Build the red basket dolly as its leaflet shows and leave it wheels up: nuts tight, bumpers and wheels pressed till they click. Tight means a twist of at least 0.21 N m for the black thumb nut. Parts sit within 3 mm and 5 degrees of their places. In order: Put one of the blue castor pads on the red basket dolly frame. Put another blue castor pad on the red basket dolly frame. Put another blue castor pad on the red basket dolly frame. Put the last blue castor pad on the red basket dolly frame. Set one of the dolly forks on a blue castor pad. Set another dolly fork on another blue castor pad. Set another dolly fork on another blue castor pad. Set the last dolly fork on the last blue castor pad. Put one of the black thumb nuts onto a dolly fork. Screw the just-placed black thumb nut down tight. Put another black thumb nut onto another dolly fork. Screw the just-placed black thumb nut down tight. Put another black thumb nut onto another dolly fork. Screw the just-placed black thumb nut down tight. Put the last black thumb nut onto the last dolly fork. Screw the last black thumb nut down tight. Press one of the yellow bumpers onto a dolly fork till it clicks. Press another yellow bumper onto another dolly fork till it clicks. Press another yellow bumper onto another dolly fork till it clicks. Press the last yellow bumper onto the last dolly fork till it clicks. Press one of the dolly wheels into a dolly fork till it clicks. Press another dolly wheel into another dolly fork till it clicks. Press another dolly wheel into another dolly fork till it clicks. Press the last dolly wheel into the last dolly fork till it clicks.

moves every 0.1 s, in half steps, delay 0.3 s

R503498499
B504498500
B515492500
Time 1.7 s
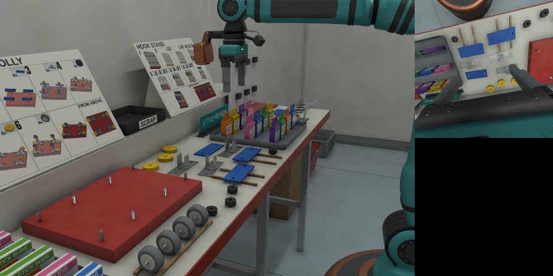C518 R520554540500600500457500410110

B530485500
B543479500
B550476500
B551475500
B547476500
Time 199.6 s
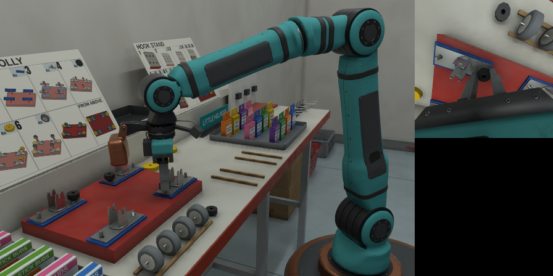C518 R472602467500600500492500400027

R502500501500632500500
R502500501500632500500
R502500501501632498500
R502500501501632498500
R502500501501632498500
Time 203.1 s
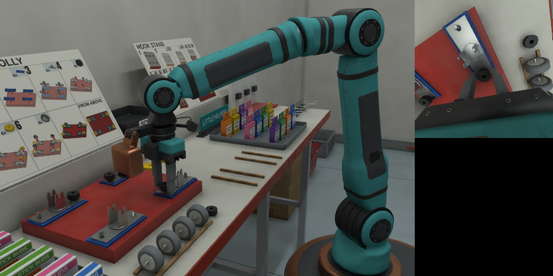C518 R472602467500600501591500459035

R502498501500362500500
R502496501500362500500
R502496501500364500500
R502496501500364500500
R502498501500364500500
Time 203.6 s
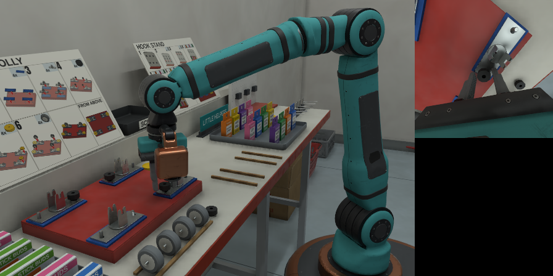C518 R472602467500600500587500549035

R504498502500370500500
R504498502501408498500
R502496501500458500481
R502496501500528500500
R503496499500586500500
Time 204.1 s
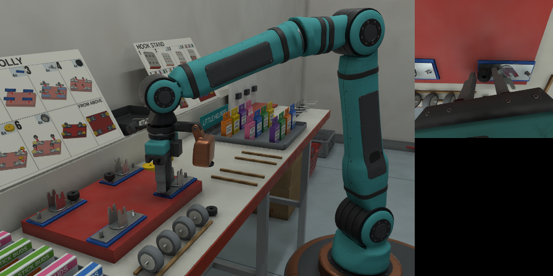C518 R472602467500600500499500600035

R502498501500624500500
R502498501502636501500
R502498501502638501500
R502498501500636500500
R502498501500636500500
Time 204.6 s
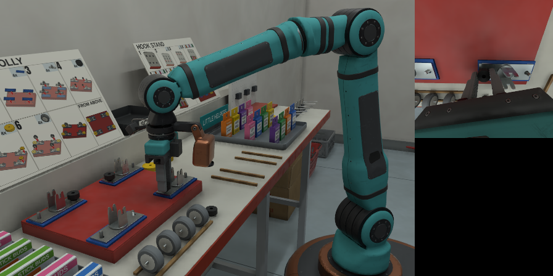C518 R472602467500600500552500586026

R502498501500636500500
R502498501500638500500
R502498501500638500500
R502498501500638500500
R502498501500636500500
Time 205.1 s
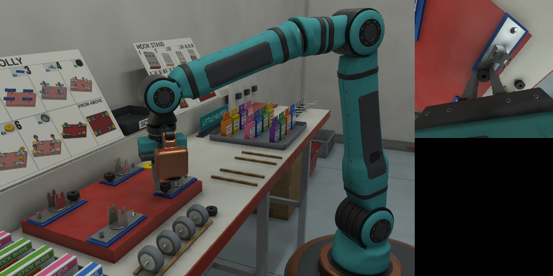C518 R472602467500600500600500510026

R502498501500636500500
R502498501500636500500
R502498501502638501500
R502498501502638501500
R502498501500636500500
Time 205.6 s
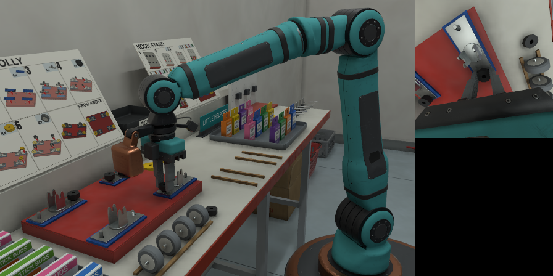C518 R472602467500600500559500419026

R502498501500636500500
R502498501500636500500
R502498501500638500500
R502498501500638500500
R502498501501636498500
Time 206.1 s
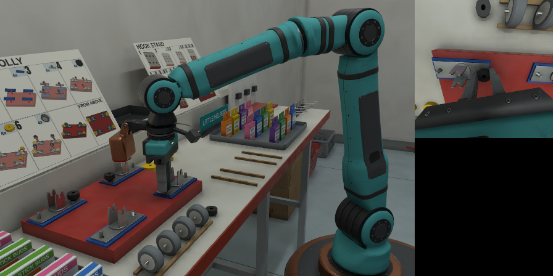C518 R472602467500600500451500413026

R502498501501636498500
R502498501501636498500
R502498501501638498500
R502498501501638498500
R502498501500638500500
